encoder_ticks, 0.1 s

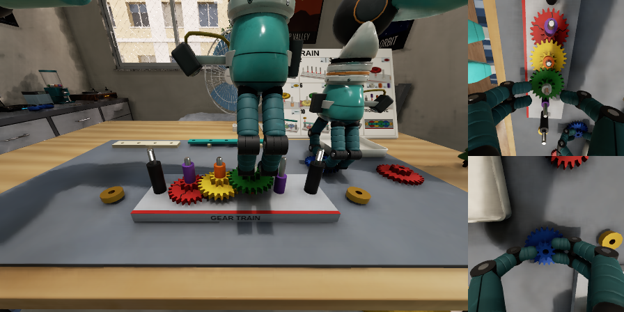R joints 108 66 -93 110 92 -71 -113, 475 -181 18, 0 0 -100, -100 0 0, 19, tips 0 -21 129, 12 15 131, -12 16 131. L joints 102 33 -67 112 -95 97 100, 378 -23 72, 0 0 -100, 100 0 0, 39, tips 0 29 129, 12 -28 131, -12 -28 131. Torso joints 410. Base. Head 0 26. Camera 191 0 170, 90 0 -44, 0 -100 0
3281,2798,988,3295,3095,1245,757,19,0,-21,129,12,15,131,-12,16,131,3206,2425,1286,3322,967,3148,3181,39,0,29,129,12,-28,131,-12,-28,131,410,0,0,2048,2049,2342

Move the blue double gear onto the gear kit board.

3275,2798,987,3294,3090,1249,756,16,0,-20,129,12,14,131,-12,15,131,3187,2423,1269,3324,942,3134,3179,39,0,29,129,12,-28,131,-12,-28,131,410,0,0,2048,2050,2341
